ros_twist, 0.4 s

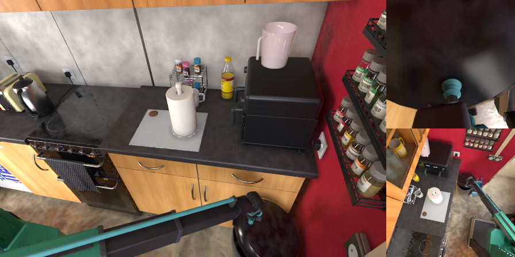R 739 514 707, 2 0 -100, 1 -100 0, 40. Camera 661 49 1752, -22 69 -69, 97 22 -9

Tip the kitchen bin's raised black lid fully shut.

twist: {linear: {x: -0.057, y: -0.002, z: -0.161}, angular: {x: -0.01, y: 0.03, z: 0.00}}
gripper: {position: 0.040}
